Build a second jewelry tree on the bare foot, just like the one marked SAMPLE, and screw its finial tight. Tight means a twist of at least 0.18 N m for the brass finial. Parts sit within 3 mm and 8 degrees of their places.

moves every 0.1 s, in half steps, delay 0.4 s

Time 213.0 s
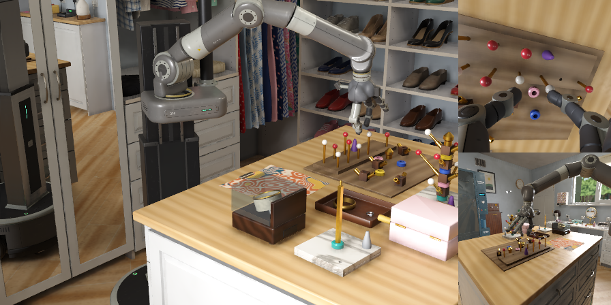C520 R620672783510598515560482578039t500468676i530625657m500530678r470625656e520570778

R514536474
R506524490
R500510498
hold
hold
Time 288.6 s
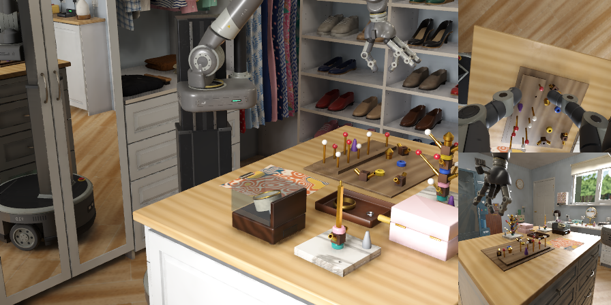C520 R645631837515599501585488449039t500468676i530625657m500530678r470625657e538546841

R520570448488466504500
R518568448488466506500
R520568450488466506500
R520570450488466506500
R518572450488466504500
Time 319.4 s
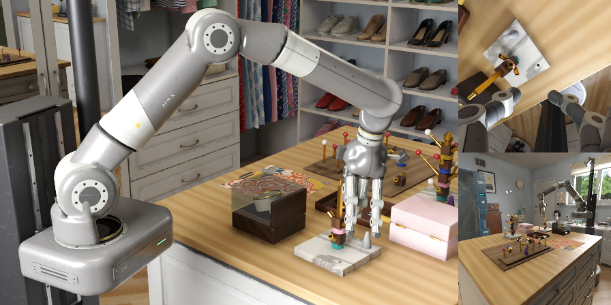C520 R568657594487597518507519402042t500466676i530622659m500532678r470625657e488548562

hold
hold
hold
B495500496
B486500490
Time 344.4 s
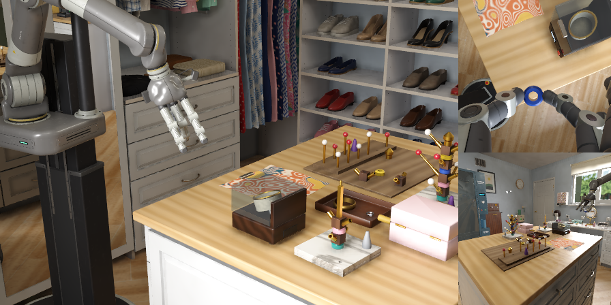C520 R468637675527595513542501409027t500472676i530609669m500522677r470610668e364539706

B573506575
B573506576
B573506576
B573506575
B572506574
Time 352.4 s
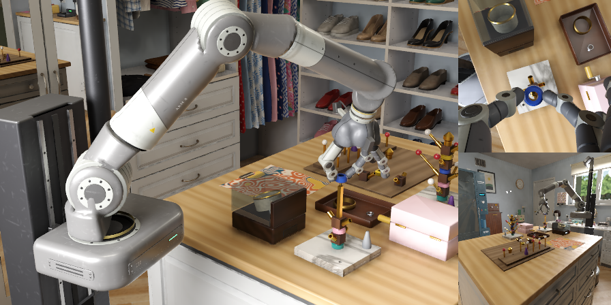C520 R569648618485593533592501538027t500472676i530608669m500522678r470609669e497548554

R498510500
R500508498
hold
hold
hold
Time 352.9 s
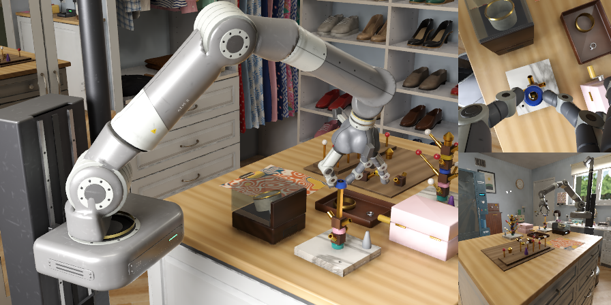C520 R569652618485593533592501538027t500472676i530608669m500522678r470609669e498549554

hold
R498510500498500498500
R498522500
R500536502
R500548500498500498500i500501499
R498552500t500503499i500499500m500495498r500499501
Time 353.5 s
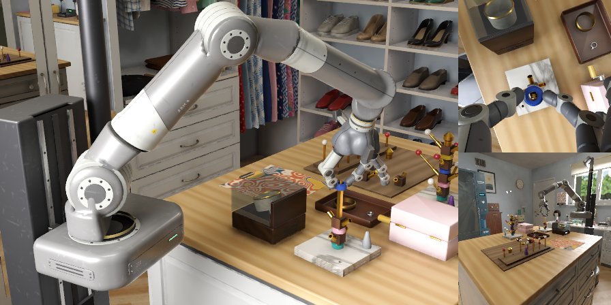C520 R569652618485593533592501538027t500472676i530608669m500522678r470609669e498549554

R498550500t500503499i500497502m500495498r500497502
R500544500t500504499i500494504m500494498r500494503
R500536498t500504499i500493504m500493498r500494503
R498526498i500492504m500494499r500493504
R498516500t500502500i500495502m500496499
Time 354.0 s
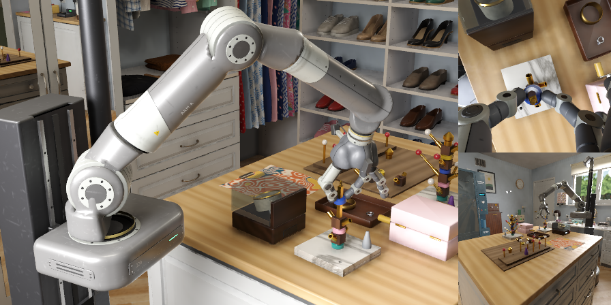C520 R569664618487594532592500538023t500475675i530608669m500521677r470609669e502553555

R498508500t500502499m500494498r500496502
Rt500502500i500499501m500495499
Rt500501500i500501500m500498500r500501499
R498506500t500499500m500501500r500503499
Rt500497500m500502500
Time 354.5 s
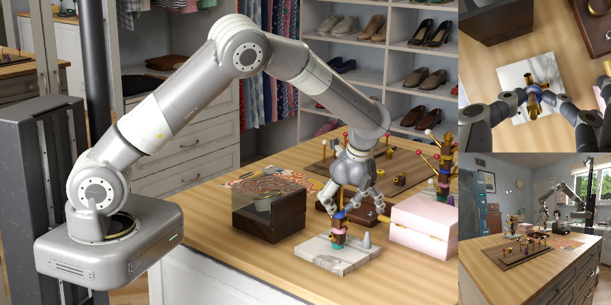C520 R569671618487594532593500538022t500476675i530599674m500521677r470600674e504555555

Rt500496500m500503499
Rt500494501m500503500
Rt500491501i500512493m500508500r500511493
Rt500491501i500516490m500509500r500515491
Rt500495501i500518488m500506501r500518487
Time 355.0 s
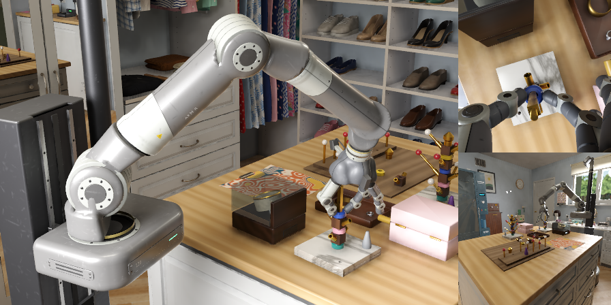C520 R569671618487594532593500538026t500475674i530600674m500524678r470602673e505555555

Ri500515489r500513490
Ri500510492r500509493
Ri500506495r500506495
Ri500503497
hold
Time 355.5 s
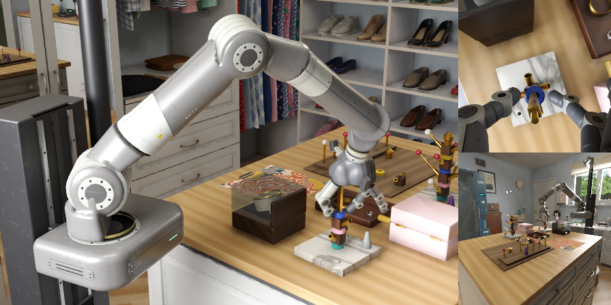C520 R569672618487594532592500538044t500465676i530618662m500533678r470619662e505555555

hold
R500488500
R500476496
R500472484
R500472468496502498500
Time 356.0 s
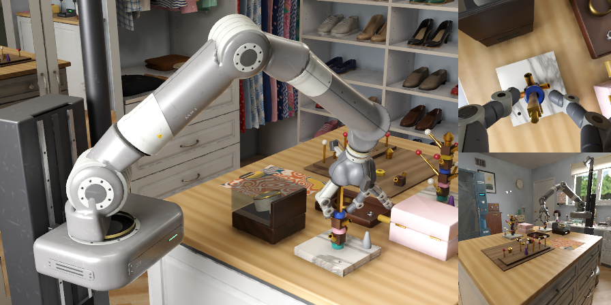C520 R569672618487594532592500538044t500465676i530624657m500532678r470624657e505555555

R504468446494506496500
R508462432492506494500
R518464428490506494500
R530468436490506494500
R544476458492506494500
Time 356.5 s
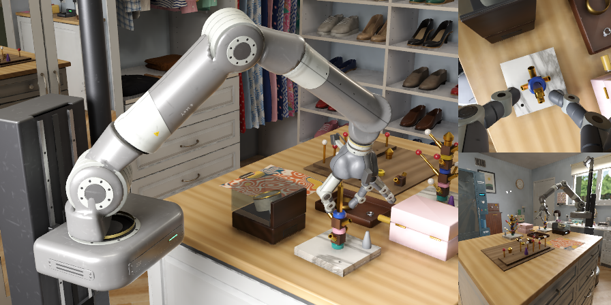C520 R570663609490595529593499535043t500466676i530624657m500532678r470625657e500550553

R552484484492504494500
R564494512492504494500
R572500534490506494500m500499500
R568504542490506494500t500503499i500499502m500494498r500498501
R556504544492504492500t500502500i500501500m500498500r500500499
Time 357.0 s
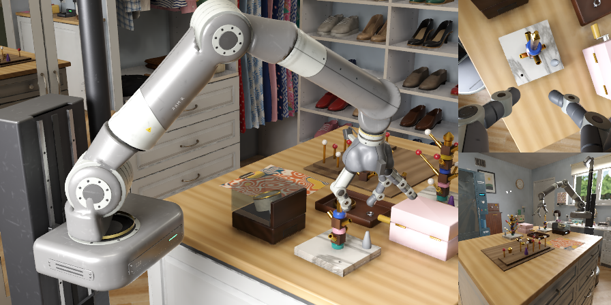C520 R581656598497598522595496531043t500466676i530624657m500532678r470625657e497548551

R538500530496504494500t500503499i500499501m500496499r500499501
R524498518498502496500t500501501i500500499m500501501r500502499
R512500506
R504500502i500505496
Ri500505496
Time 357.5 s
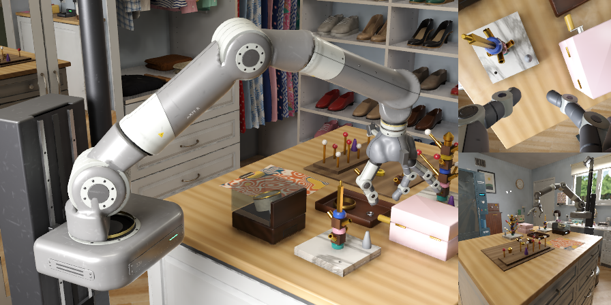C520 R596657607502599516596493527038t500468675i530623658m500529678r470624657e507559561

hold
R498500502 B500500499
B495500496
B485500490
B474500484
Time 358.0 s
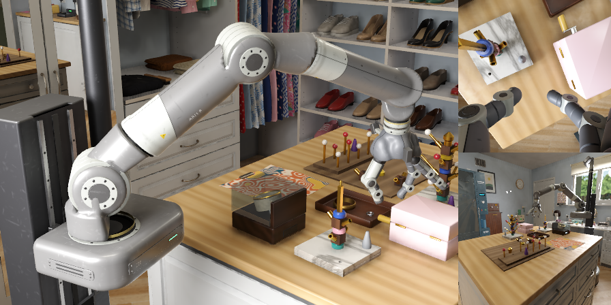C520 R597657608503599515596493527039t500468676i530624658m500530678r470625657e508560562

B464501477
R498498498 B456501471
B448502467
B442502464
R498498500 B438502462
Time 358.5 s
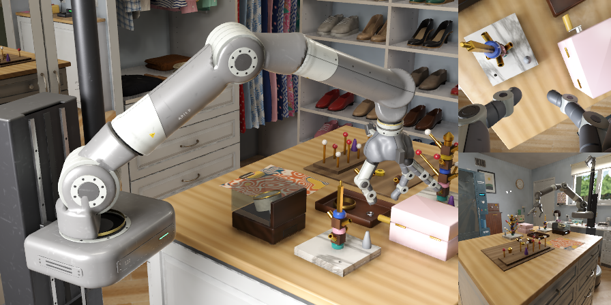C520 R589657605504599515597493522039t500468676i530625657m500530678r470625657e499560563

B435502461
B433503459
B434503460
B438502463
B442502466
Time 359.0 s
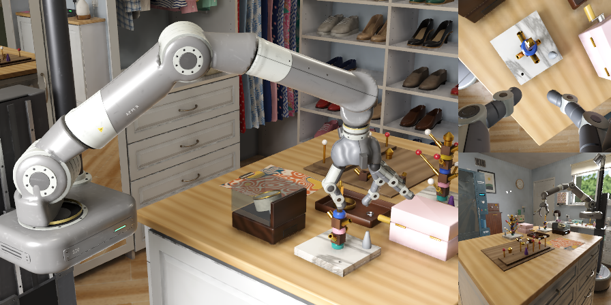C520 R569657598506599515599493509039t500468676i530625657m500530678r470625657e472560569

B448502468
B455502473
B464501479
R502500500 B473501486
R502500502 B484501491
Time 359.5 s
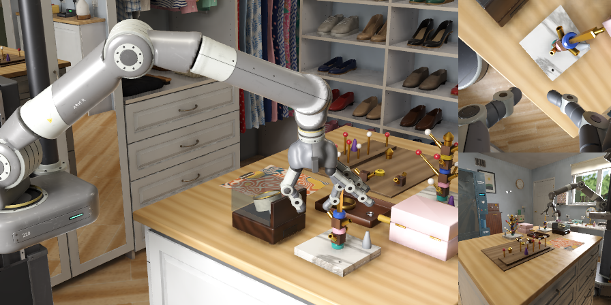C520 R543657594508599513600493493039t500468676i530625657m500530678r470625657e445560580

B493500496
B497500497
B494500493
B489501487
B484501483
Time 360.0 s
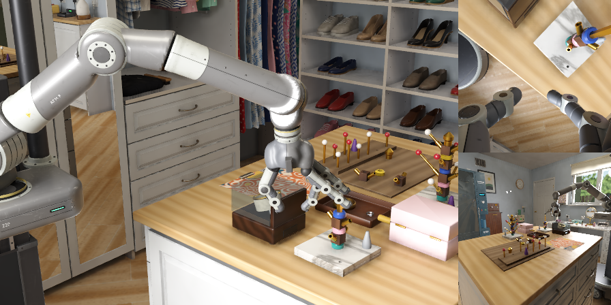C520 R536657595509599513599492489039t500468676i530625657m500530678r470625657e435560585

B479501480
B474501476
R498500500 B470501471
B466501467
B462502462
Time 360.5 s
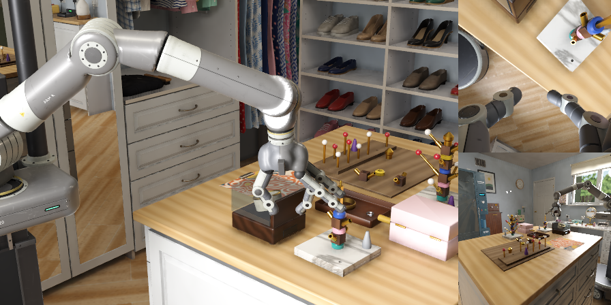C520 R530657590509599513598493484039t500468676i530625657m500530678r470625657e429560586

B458502458
B454502455
B451502451
B447503447
R498500498 B444503444
